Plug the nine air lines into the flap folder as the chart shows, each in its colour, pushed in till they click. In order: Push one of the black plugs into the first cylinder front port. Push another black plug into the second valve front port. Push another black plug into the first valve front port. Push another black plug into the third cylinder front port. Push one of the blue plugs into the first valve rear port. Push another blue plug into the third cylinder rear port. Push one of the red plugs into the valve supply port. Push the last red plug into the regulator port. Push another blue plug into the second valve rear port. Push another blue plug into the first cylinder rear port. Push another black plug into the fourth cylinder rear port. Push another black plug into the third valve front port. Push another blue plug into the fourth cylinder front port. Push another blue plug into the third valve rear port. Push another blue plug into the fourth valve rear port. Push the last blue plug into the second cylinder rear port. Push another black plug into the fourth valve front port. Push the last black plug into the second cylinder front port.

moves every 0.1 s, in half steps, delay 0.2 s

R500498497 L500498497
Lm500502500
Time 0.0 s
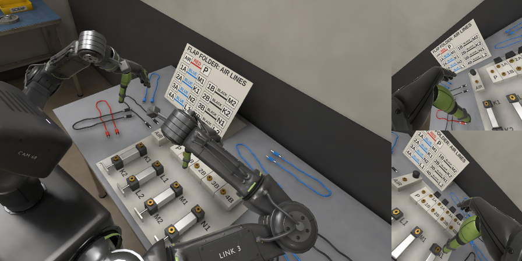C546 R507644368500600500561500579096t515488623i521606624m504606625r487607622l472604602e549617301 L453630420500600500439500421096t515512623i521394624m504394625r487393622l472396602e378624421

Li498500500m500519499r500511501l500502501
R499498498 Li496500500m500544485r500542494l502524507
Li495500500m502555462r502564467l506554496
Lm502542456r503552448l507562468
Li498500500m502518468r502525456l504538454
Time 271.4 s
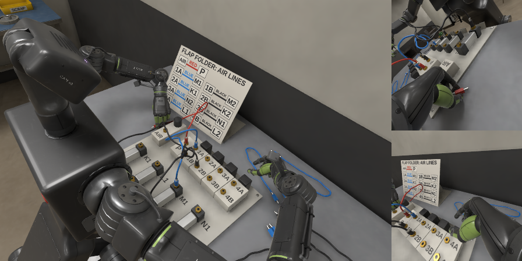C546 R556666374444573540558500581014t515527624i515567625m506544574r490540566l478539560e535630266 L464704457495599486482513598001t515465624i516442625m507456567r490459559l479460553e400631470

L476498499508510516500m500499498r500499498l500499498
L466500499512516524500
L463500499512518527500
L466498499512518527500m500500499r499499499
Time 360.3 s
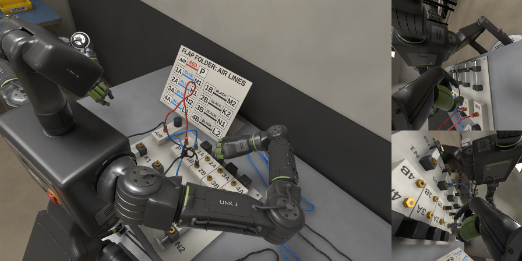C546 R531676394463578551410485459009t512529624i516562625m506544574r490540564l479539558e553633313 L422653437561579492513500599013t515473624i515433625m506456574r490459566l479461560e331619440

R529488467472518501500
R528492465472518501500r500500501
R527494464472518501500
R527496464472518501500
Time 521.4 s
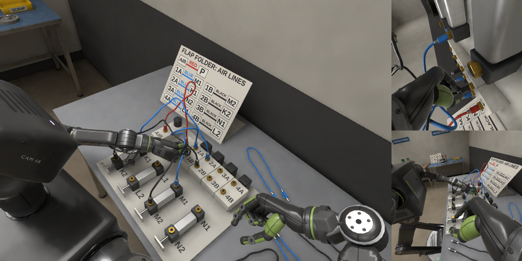C546 R530631305434571475465500594013t515527624i515567626m507543574r490540566l478539559e544619229 L497684406569534564433497574000t515465625i516443626m506456574r490460566l479461560e374667400

Lt502477491i504523490m500500497r500500497l500500497
Lt504470487i506530485
Lm500500497r500500497
Lt503472488i505529486m500500497r500500497l501499498
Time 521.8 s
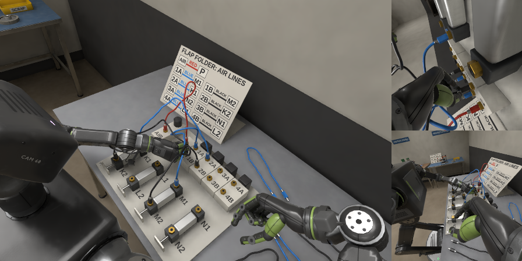C546 R530631305434571475465500594013t515527624i515567626m507543574r490540566l478539559e544619229 L497684406569534564433497574000t515463624i517445626m506456572r490460564l479461558e374667400

Lm500500497l501499498
Lm500500497r500500497l501499498
Lm500500497r500499497l500500498
hold
Lm500500497r500499497l500500498
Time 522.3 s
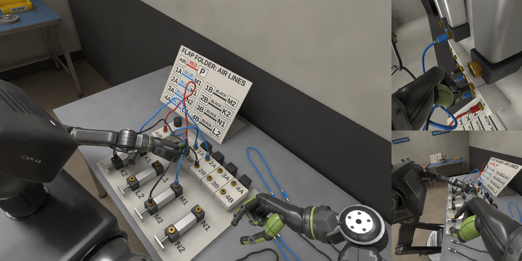C546 R530631305434571475465500594013t515527624i515567626m507543574r490540566l478539559e544619229 L497684406569534564433497574000t515463624i516446626m506456568r490460560l479459555e374667400

L497502500e499512490
L497508500
L497510500m500499498r500499499l500499498
L496512501e498512489
L496516501
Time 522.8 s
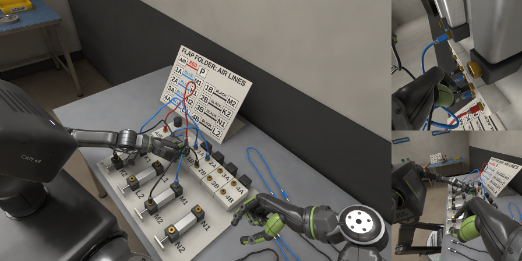C546 R530631305434571475465500594013t515527624i515567626m507543574r490540566l478539559e544619229 L497684406569533564433497574000t514462624i516446626m506456564r490459557l479459553e374669399

L496518501r499499499
hold
hold
L494516502e498510491
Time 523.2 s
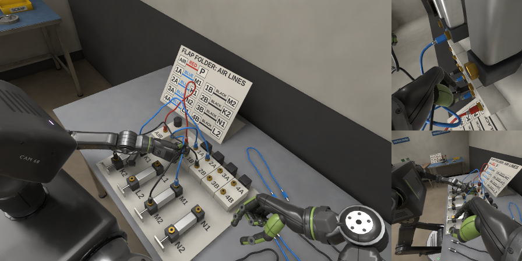C546 R530631305434571476465500594013t515527624i515567626m507543574r490540566l478539559e544619229 L497685406569533564433497574000t512461624i516445626m506455563r490458556l479458551e374671397

L493518504
L493520504
L493524504e498512489
hold
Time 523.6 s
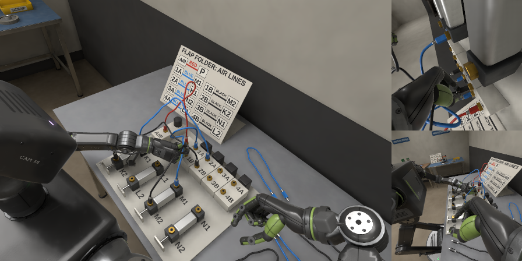C546 R530631305434571475465500594013t515527624i515567626m507543574r490540566l478539559e544619229 L497685406570532564433498574000t512461624i516445626m506455563r489458556l478458551e374672396

hold
hold
L496510501t507470485i507533482
L497500500r500499500
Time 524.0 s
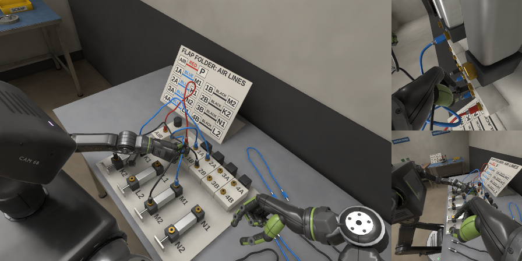C546 R530630304434571476465500594013t515527624i515567626m507543574r490540566l478539559e544619229 L497685406570532564433498574000t512461624i516445626m506455563r489458556l478458551e373673395

L497498500t505479491i504523489m500500502r500500502l500501501
L497498500t503497498i501505497m500500504r500501503l501503503
L496496498t502509500i499491499m500502508r500502508l501502507
Lt502511501i498490499m500501509r500501505l500501507
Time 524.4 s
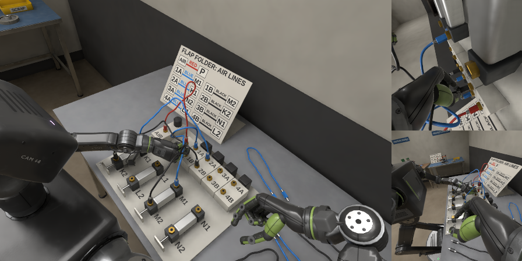C546 R530631305434571475465500594013t515527624i515567626m507543574r490540566l478539559e544619229 L497685406569534564433497574000t513461624i517445626m506455564r490458557l478459552e374673395

L489496491503500503500t501511501i498489500l500500506
L483494483505500503500t500506500i499494500m500500502r500500502
L479494479507500505500t500501500i500499500m500500501l500500503
L479494479507500505500r500500502e489502493
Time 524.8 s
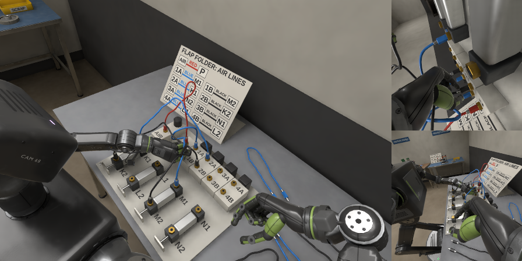C546 R530631305434571475465500594013t515527624i515567626m507543574r490540566l478539559e544619229 L496685405568534564433496574010t515471624i515436625m506457573r490459563l479461559e373673395

L485496486504500505500l501500500
Lr500501501l500500499
hold
Ll500500499
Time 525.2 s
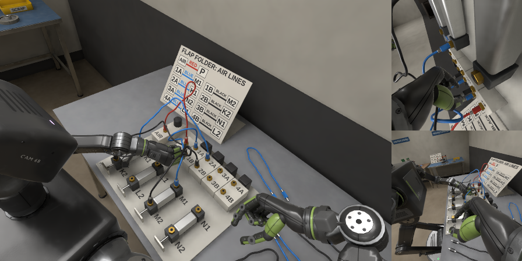C546 R530631305434571475465500594013t515527624i515567626m507543574r490540566l478539559e544619229 L493684401567534566433490574012t515472624i515434625m506457574r490459565l479461561e371674394

hold
hold
R489538499 L488494489
R479578500500502500500 L477488480
R473594497 L474486475e482518476
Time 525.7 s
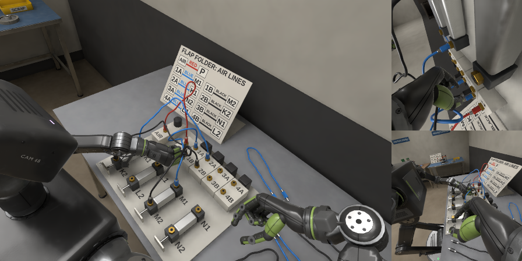C546 R530631305434571476465500594013t515527624i515567626m507543574r490540566l478539559e544619229 L493684401567534566433490574011t515472624i515434625m506457574r490460566l479461560e371674394

R475592498500504500500 L474482475
R476592500 L477468480
R479594500500502500500 L481452490
R479594500500502500500 L482446494e497482515
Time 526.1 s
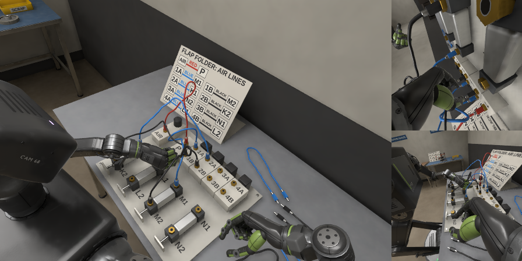C546 R525652305433570476467500594013t515527624i515567626m507543574r490540566l478539559e541615225 L487680396567534566433490574011t515472624i515434625m506457574r490460566l479461560e368676390

R479594500500504500500 L478448495
R479594500 L466454495497512497500
R479592500 L455462494495524497500
R479582500500502500500 L449466496495530497500
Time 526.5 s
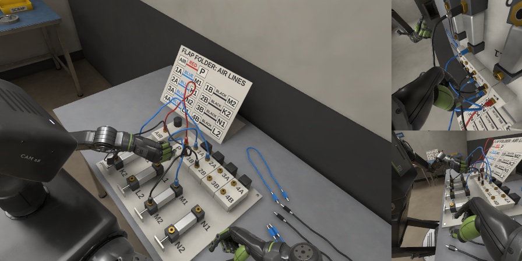C546 R521673304431569477469500595013t515527624i515567626m507543574r490540566l478539559e542616226 L483669394568534565434491575011t515472624i515434625m506457574r490460566l479461560e366673392

R480572498 L449468496493530495500
R486554496 L455470499493526495500
R492536497500502497500 L462476501495522497500
R493528498 L467478502495520497500
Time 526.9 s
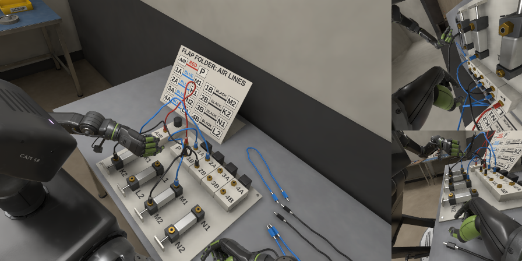C546 R516691304431569478470500595013t515527624i515567626m507543574r490540566l478539559e544624229 L473662392581535547451496587011t515472624i515434625m506457574r490460566l479461560e351653399

R492532499 L479484500497512497500
R490536498 L492494499499506498500
R494524500
hold
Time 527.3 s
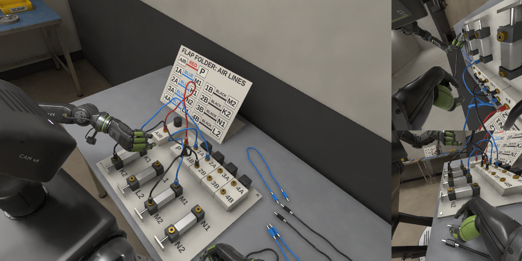C546 R515699304431569479470500595013t515527624i515567626m507543574r490540566l478539559e544627230 L468659392587534537461499592011t515472624i515434625m506457574r490460566l479461560e343640399

hold
R499498498
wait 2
R497508500
R497518500
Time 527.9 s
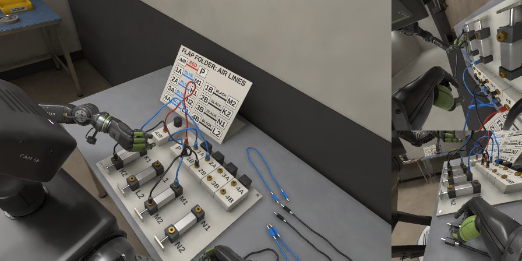C546 R515701304431570479470500595013t515527624i515567626m507543574r490540566l478539559e545629230 L468659392587534536462499593011t515472624i515434625m506457574r490460566l479461560e343641399

R497518500
R498512501
R500508500
R500506500
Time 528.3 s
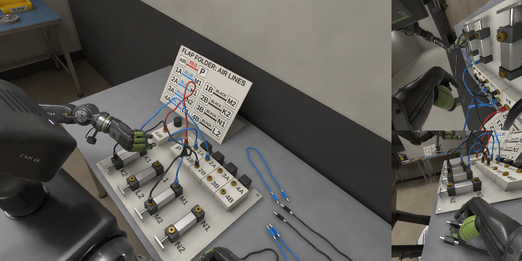C546 R514704304431570479470500595013t515527624i515567626m507543574r490540566l478539559e545631231 L468659392587534536462499593011t515472624i515434625m506457574r490460566l479461560e343641399

hold
hold
Rt500504500i501493499
hold
hold
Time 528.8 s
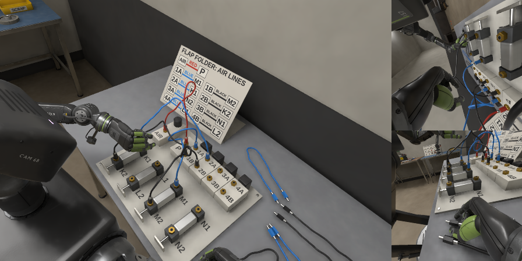C546 R514705304431570479470500595013t515527624i515566626m507543574r490540566l478539559e545632231 L468659392587534536462499593011t515472624i515434625m506457574r490460566l479461560e343641399

R499500498t499504500i500496500
hold
Rt499504500i500497500
Rt499504500i500499500
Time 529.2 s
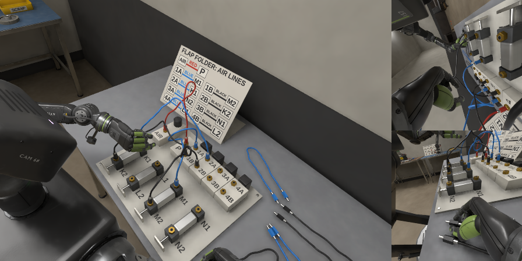C546 R514705304431570479470500595005t516531624i516559625m507543574r490540566l478539559e545632231 L468659392587534536462499593011t515472624i515434625m506457574r490460566l479461560e343641399

Rt499506498i501494498r500500499
Rt500518494i503482493m500500497r500500497l500500498
R498498501t502528488i505472486l501500497
R498490501t501522491i504478490m500500497r500500497
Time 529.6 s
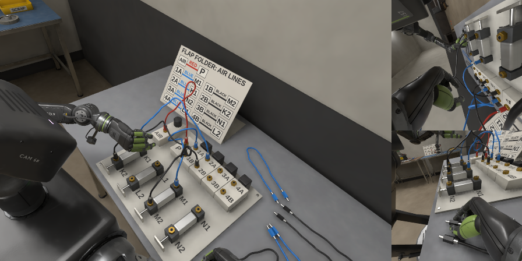C546 R514705304431570479470500595002t516534624i516557625m507543574r490540565l478539559e545632231 L468659392587534536462499593011t515472624i515434625m506457574r490460566l479461560e343641399

R498478501t500514495i502487495m500500497r500500497l501501497
R499456498t501512496m500500497
R499440498m500500497r500500497l500500498
R500458500i502487495m500500497r500501497l500500498
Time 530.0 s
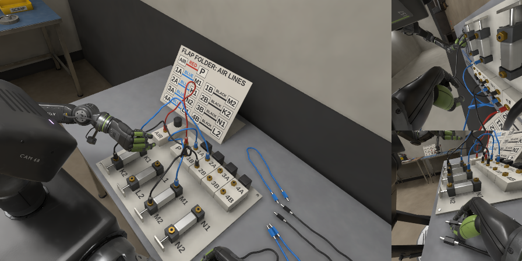C546 R514702304431570479470500595002t516534624i516557625m507543570r490540562l479540556e545630231 L468659392587534536462499593011t515472624i515434625m506457574r490460566l479461560e343641399

R497486500
Rm500500497r500501497l500501498
R500498500m500500497l500501498 L500498500
Rm500500497r500501498
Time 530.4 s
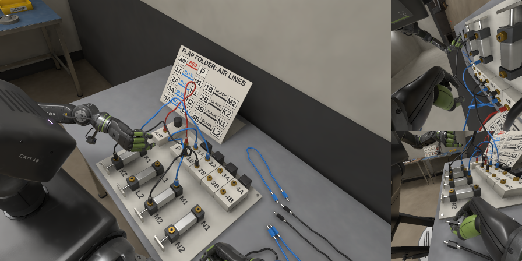C546 R514696304432570479470500595002t516534624i516557625m507544566r490541559l479540553e544625229 L468659392587534536462499593011t515472624i515434625m506457574r490460566l479461560e343641399

R503492503505496496500m500501498l500501499
R508480512514488488500
R511472519520484483500m500501499r500501499
R511470519521482482500
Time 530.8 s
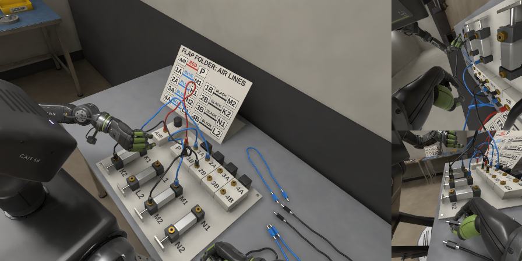C546 R515695304433572479468498595002t516534624i516557625m507544564r490542557l478541551e544625229 L468659392587534536462499593011t515472624i515434625m506457574r490460566l479461560e344641399

R511470519523480480500
R513472521523482480500
R511474522524482482500
R508474522524482482500
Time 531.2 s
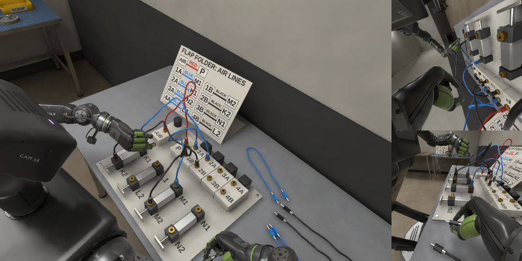C546 R518689309447583484454488588003t516534624i516557625m507545563r490543556l478542551e544624229 L468659392587534536462499593011t515472624i515434625m506457574r490460566l479461560e344641399

R508474522523484480500
R508476522523484480500
R505476525524482482500
R504478526524482482500
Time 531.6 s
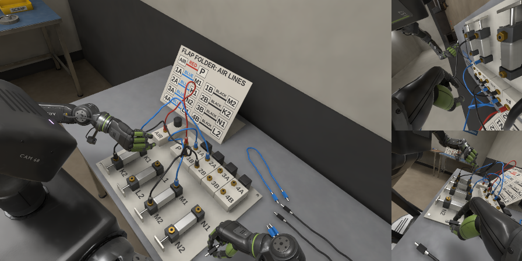C546 R521684314462592493441481579003t516534624i516557625m507545563r490543556l478542551e545624230 L468659392587534536462499593011t515472624i515434625m506457574r490460566l479461560e344641399

R502480527523484480500
R501480528524484479500
R499480530526484481500
R495484528524484482500
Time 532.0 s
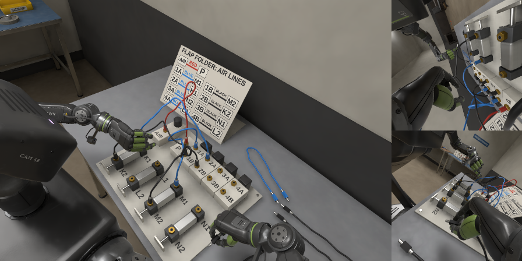C546 R523680321476597506428478566003t516533624i516557625m507545563r490543556l478542551e546625231 L468659392587534536462499593011t515472624i515434625m506457574r490460566l479461560e344641399

R495488528524484479500
R493488529524486479500
R491490529526486481500
R488492529526484481500
